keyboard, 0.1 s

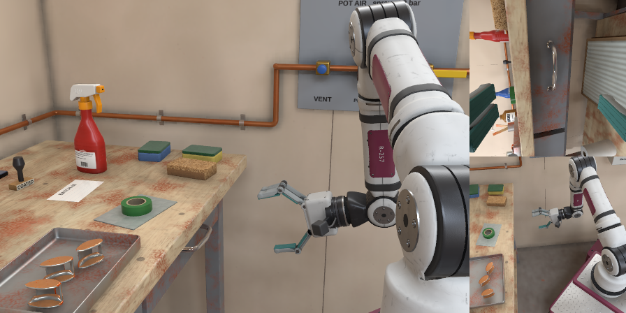R 67 463 980, -93 26 27, 25 96 -8, 120. Camera 571, 0 30 95, 100 1 0

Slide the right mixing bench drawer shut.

esc
